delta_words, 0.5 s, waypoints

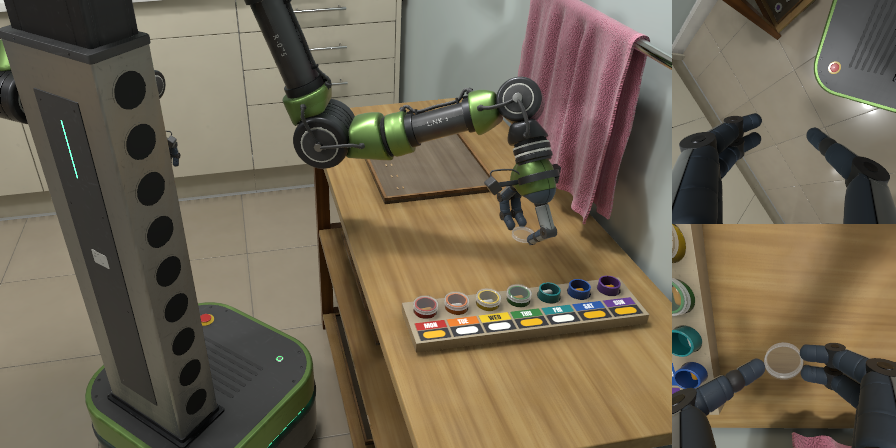R 312 664 947, -1 100 3, -31 -3 95, 33, tips 0 -27 130, 12 23 131, -12 23 131. L -459 795 1457, 15 94 31, -43 34 -84, 49, tips 0 34 146, 12 -33 147, -12 -33 147. Base. Camera 1482, -1 55 83, 100 3 0

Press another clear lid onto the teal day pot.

R right 16 up 2 near 114 tipaway 0 close 1t500501500i500500500m500500500 L right 0 tipaway 0 open 1t500500500i500500500m500500500 B500500500
